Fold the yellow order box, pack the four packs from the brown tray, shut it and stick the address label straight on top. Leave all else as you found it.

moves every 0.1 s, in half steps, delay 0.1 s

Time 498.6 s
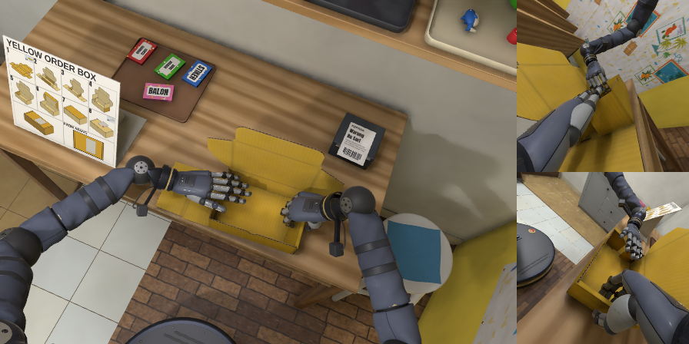C566 R543740322509600497405510530025t516530623i521569625m504571625r487568622l473569609e579693244 L489750337555582482418556505029t555396574i527356597m505347602r483355598l461378586e386716299

R509512501 Ll496507507
hold
hold
Lt503502502
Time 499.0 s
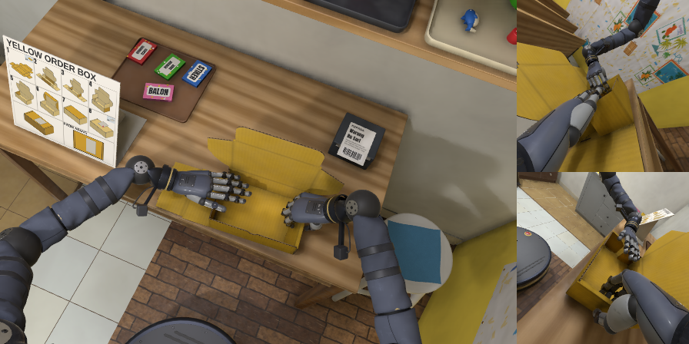C566 R543740322505600499405505529024t516531623i521569625m504571625r487568622l473568609e579694242 L489750338555582482418556505029t555396574i527356597m505347602r483355598l461377585e386716299

hold
Lt503503502
hold
hold
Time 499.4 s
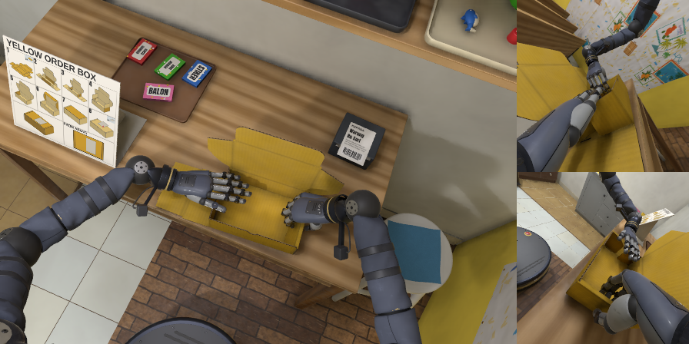C566 R543740322505600499405505530024t516531623i521569625m504571625r487568622l473568609e579694242 L489750337555582482418556505029t555396574i527356597m505347602r483355598l461377585e386716299

Lt502502502
Lt504502502
Lt505503502l496508507
Lt503502502
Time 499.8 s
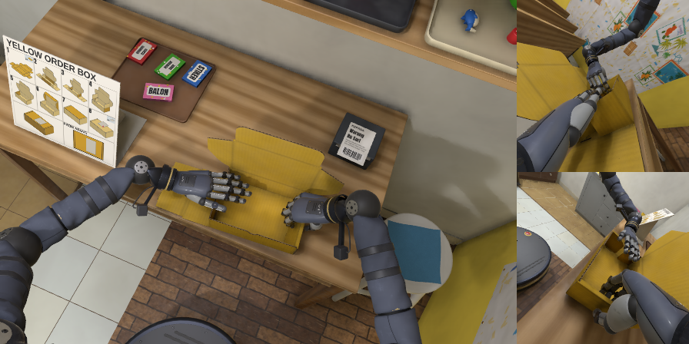C566 R543740322505600499405505530024t516531623i521569625m504571625r487568622l473568609e579694242 L489750337555582482418556505029t555396575i527356597m505347602r483355598l461377585e386716299

Lt504503501
Lt504503501l496508507
hold
Ll495508507
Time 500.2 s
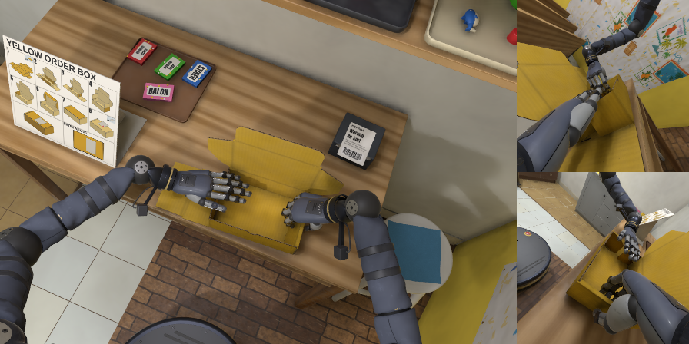C566 R543740322505600499405505530024t516531623i521569625m504571625r487568622l473568609e579694242 L489750338555582482418556505029t554396574i527356597m505347602r483355598l461379586e386716299

hold
Lt504502502l495507507
Lt501501502
Ll496507507
Lt499501502l496506506
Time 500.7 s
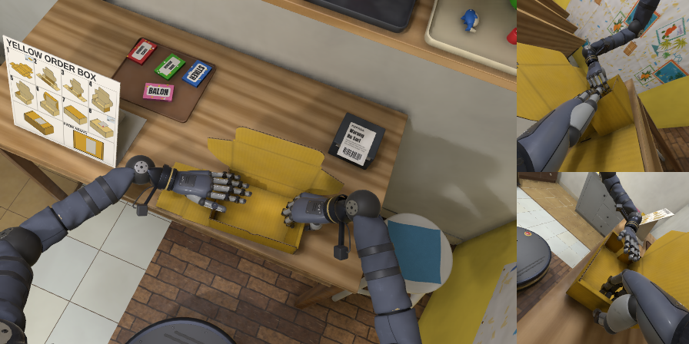C566 R543740322505600499405505530024t516531623i521569625m504571625r487568622l473568609e579694242 L489750337555582482418556505029t555396574i527356597m505347602r483355598l460377585e386716299

Lt498501502
Lt498501502l497507507
Lt498501502
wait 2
Lt500501502
hold
Ll497508508
Lt499501502
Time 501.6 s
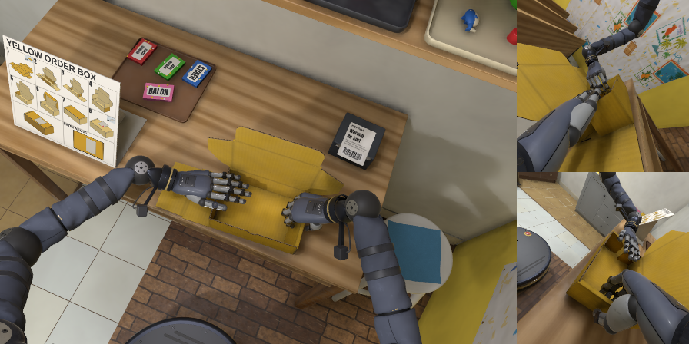C566 R543740322505600499405505530024t516531623i521569625m504571625r487568622l473568609e579694242 L489750337555582482418556505028t550395575i527356597m505347602r483355598l460377585e385716299

hold
Lt499500502
hold
Ll498508508
Lt499501501
Lt501501501
Lt501501501l498508508
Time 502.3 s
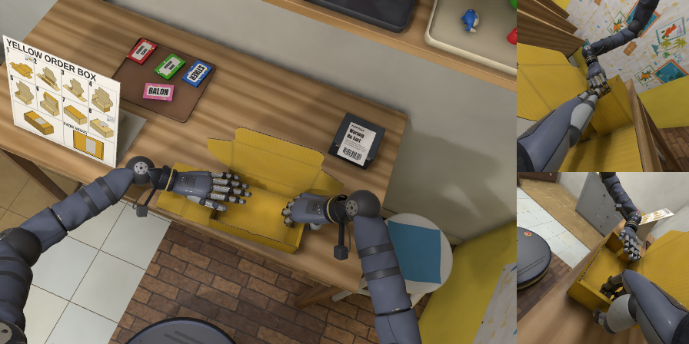C566 R543740322505600499405505530024t516531623i521569625m504571625r487568622l473568609e579694242 L489750337555582483418557505028t550395575i527356597m505347602r483355598l460377585e385716299

hold
hold
Lt499501501
Ll498508508
Lt498500502
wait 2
Lt500501501
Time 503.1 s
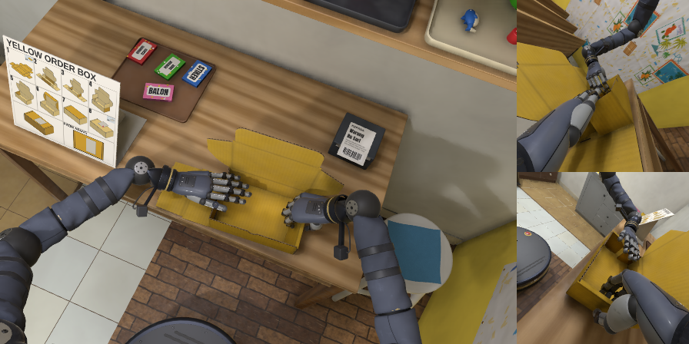C566 R543740322505600499405505530024t516531623i521569625m504571625r487568622l473568609e579694242 L489750337555582483418557505028t552395575i527356597m505347602r483355598l460377585e385716299

Lt498501501
Lt499501501
Lt501501502
Lt503502502
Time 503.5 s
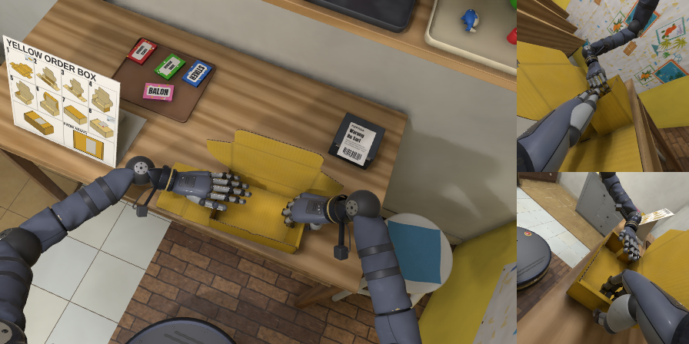C566 R543740322505600499405505530024t516531623i521569625m504571625r487568622l473568609e579694242 L489750337555582483418556505028t550394574i527356597m505347602r483355598l461377585e385716299

Ll497508507
Lt502502501
Lt501501502
Lt502502502l497507507
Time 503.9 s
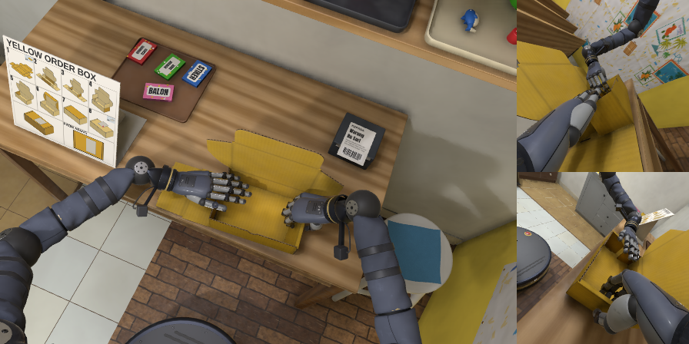C566 R543740322505600499405505530024t516531623i521569625m504571625r487568622l473568609e579694242 L489750337555582482418556505028t551395574i527356597m505347602r483355598l461379586e385716299

Ll497508507
Ll497507507
Ll497507506
Lt501501502
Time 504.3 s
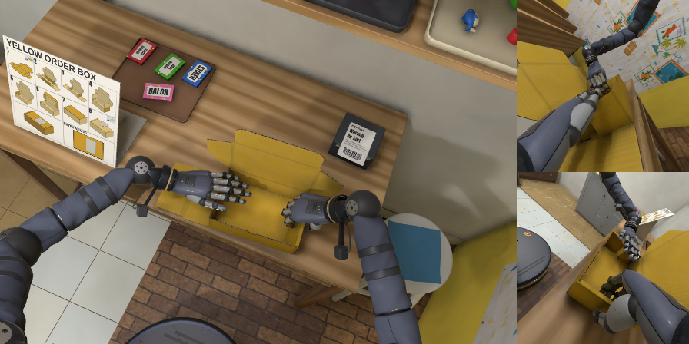C566 R543740322505600499405505530024t516531623i521569625m504571625r487568622l473568609e579694242 L489750337555582482418556505028t551395574i527356597m505347602r483355598l461378586e386716299

Ll496506506
Lt500501502l496506506
hold
Ll497506506
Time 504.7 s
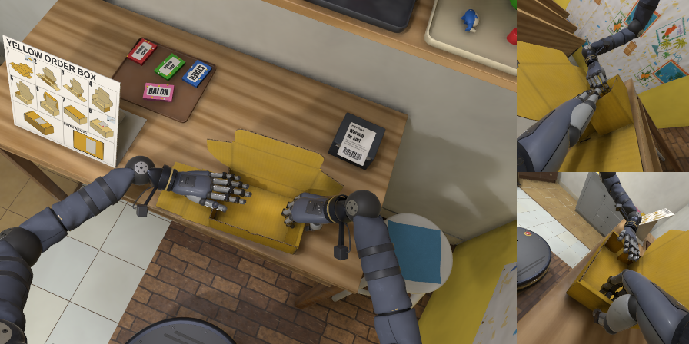C566 R543740322505600499405505530024t516531623i521569625m504571625r487568622l473568609e579694242 L489750337555582482418556505028t551395574i527356597m505347602r483355598l461378585e386716299

Lt499501502
hold
Lt499501502l497506506
Lt499501502
hold
hold
Lt499501502
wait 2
Ll496506506
R507512502498502501500
R506518500499502503500
R506522500499500504500
R507524502499500504500t499501500
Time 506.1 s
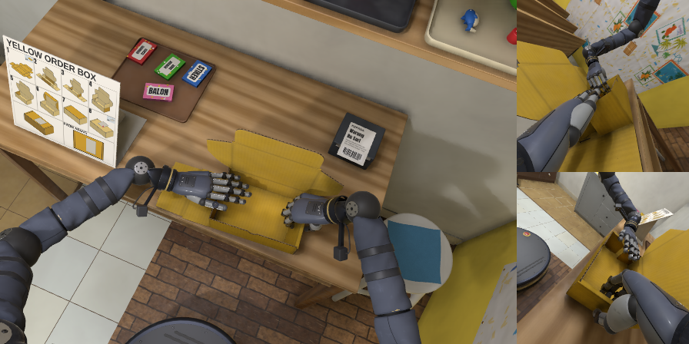C566 R543741322504600499405504530024t516531623i521569625m504571625r487568622l473568609e579695242 L489750337555582482418556505028t549394574i527356597m505347602r483355598l460377584e385716299

R507526502499502504500t500502500i500496500m500499500
R508526504499502504500t500503499i500495499
R508524504t500506499i500493499m500497500l500498500 Ll497507507
Rt500506498i500492499r500498499
